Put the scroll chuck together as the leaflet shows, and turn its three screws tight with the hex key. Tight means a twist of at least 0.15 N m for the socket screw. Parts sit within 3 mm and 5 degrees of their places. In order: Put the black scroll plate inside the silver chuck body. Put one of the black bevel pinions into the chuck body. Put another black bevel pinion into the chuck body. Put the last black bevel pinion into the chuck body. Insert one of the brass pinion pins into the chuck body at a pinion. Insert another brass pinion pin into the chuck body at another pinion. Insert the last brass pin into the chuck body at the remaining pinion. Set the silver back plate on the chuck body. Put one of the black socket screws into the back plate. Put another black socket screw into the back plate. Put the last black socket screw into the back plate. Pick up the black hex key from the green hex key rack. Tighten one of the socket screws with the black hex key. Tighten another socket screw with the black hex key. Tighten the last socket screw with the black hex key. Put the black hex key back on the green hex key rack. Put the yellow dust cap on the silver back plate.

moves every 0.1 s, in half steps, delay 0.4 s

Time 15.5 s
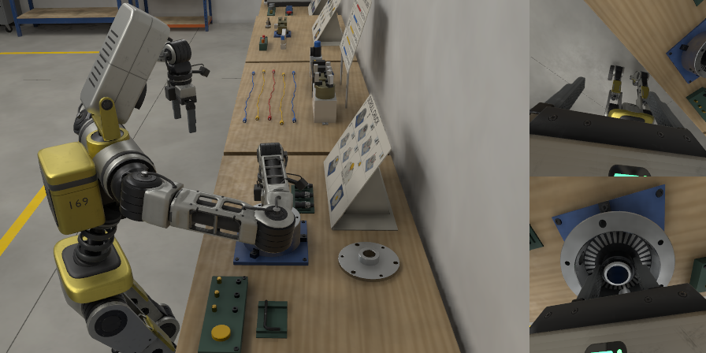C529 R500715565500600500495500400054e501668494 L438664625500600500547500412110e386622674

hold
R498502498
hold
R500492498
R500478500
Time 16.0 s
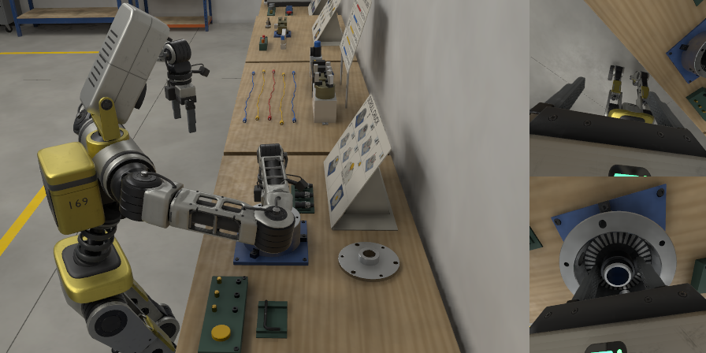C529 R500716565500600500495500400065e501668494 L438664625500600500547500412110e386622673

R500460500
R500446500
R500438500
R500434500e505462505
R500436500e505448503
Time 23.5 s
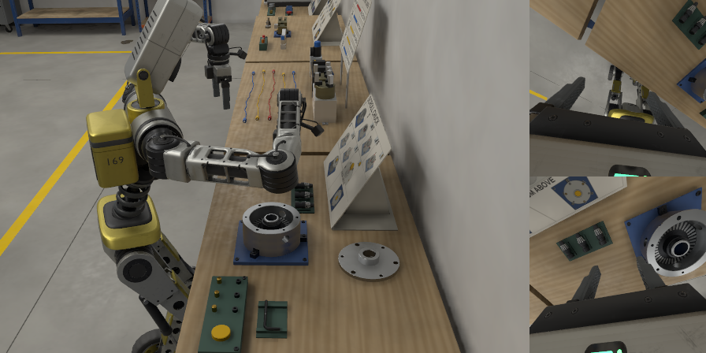C529 R514691596500600500476500403065e505653530 L464664667500600500530500405110e419622725

B500500425
B500500428
B500500431
B500500435
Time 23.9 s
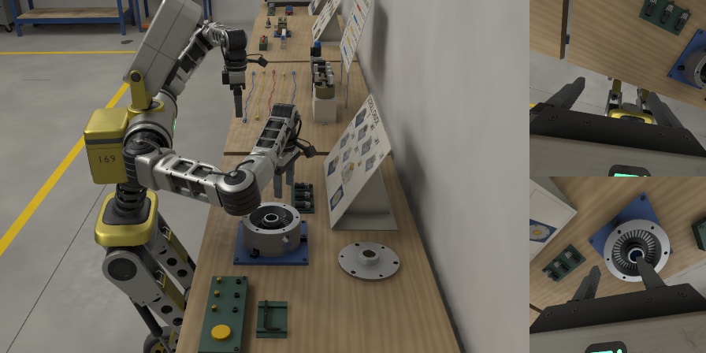C529 R509691573500600500455500411065e483653508 L476664653500600500508500400110e449622718

B500500438
B500500442
B500500447
B500500452
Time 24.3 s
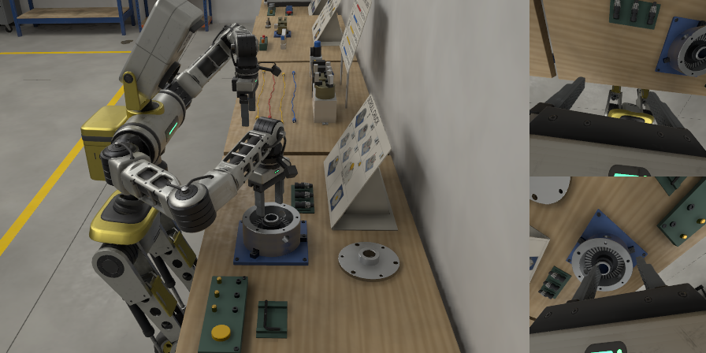C529 R498691548500600500434500425065e459653493 L486664633500600500483500401110e473622705

B500500457
B500500462
B500500467
R500500502 B500500473
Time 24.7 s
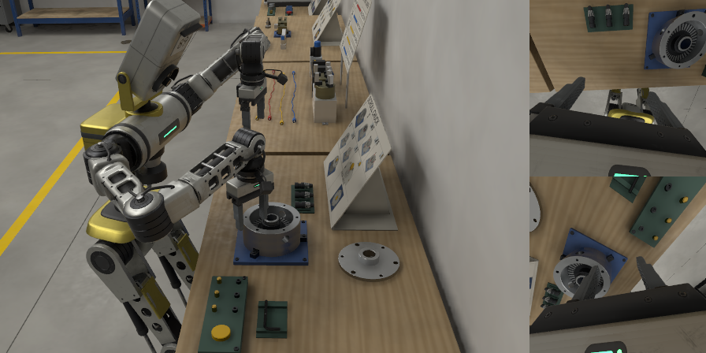C529 R486691532500600500422500437065e438653485 L490664619500600500466500406110e490622691

B500500479
B500500485
R502500502 L500500502 B500500491
hold
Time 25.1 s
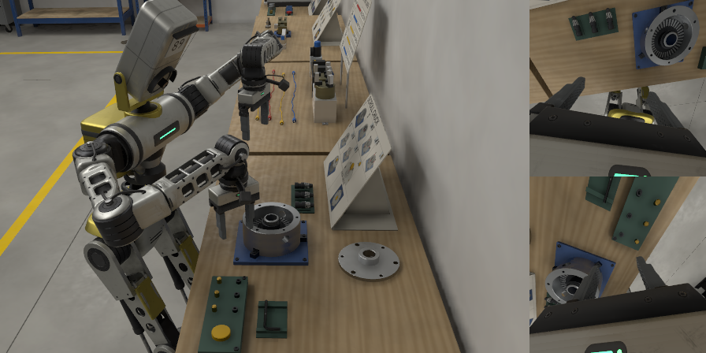C529 R478691524500600500416500446065e423653482 L491664609500600500456500410110e500622680

hold
hold
hold
R496510488500488500466
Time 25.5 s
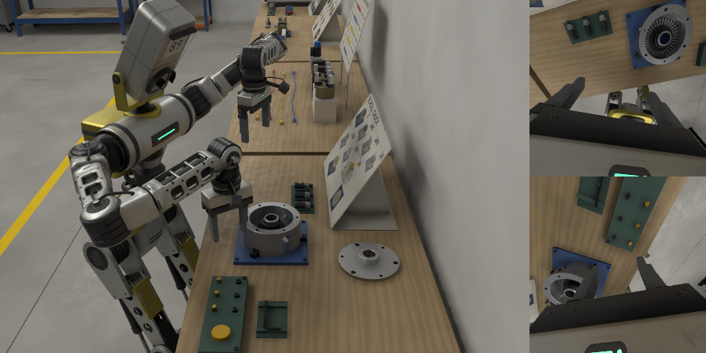C529 R475691521500600500414500450065e417653481 L491664606500600500452500412110e503622676

R493522475500474500500 L502504502500500500460
R486534459500462500500 L510518511500496500460
R483542450500454500500 L519536522500490500460
R483546448500448500500 L531558536500486500460
R483548446500446500500 L540576545500482500468
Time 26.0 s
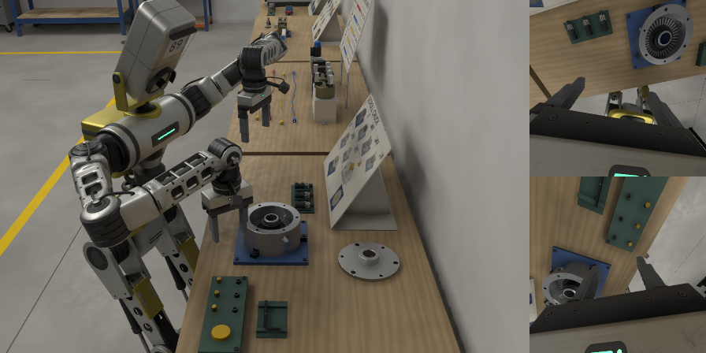C529 R475692520500600500416500446062e416653481 L491664606500600500452500412110e503622676

R483548446500448500500 L543582549500480500500
R483546446500448500500 L543582551500480500500e481552555
R483544446498448498500 L543582551500482500500
R483542450498450498500 L543582549500482498500
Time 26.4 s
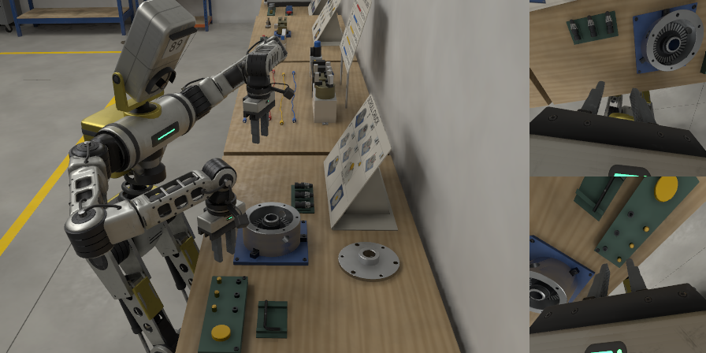C529 R471701510500600500438500421031e408658478 L495672611500600500458500409032e503628682

R487534461500460500500 L543582551502480498500
R492522473500474500500 L545580550500480500500
R496512488500488500500 L545580548500480500500
R497504496500496500500 L541576547500482498500
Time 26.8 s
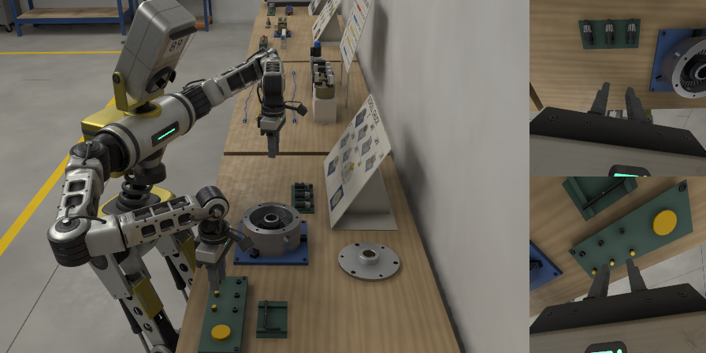C529 R468711498500600500474500404031e399661477 L504690622499600500472500404029e499641694

L533562538500484498500
L524544527500488500500
L512522513
L503506504
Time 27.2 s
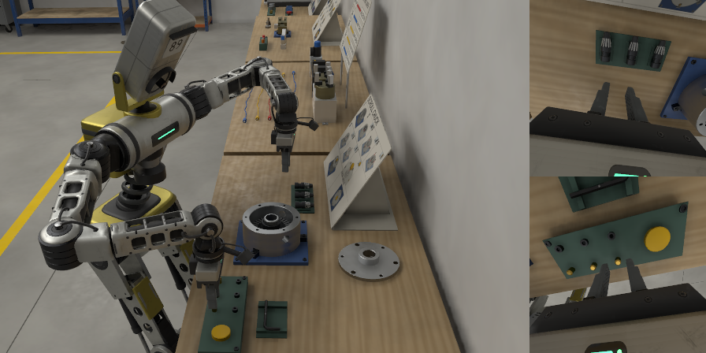C529 R466717492500600500495500400031e395663476 L513706632499600500485500401029e493650702

hold
hold
hold
hold
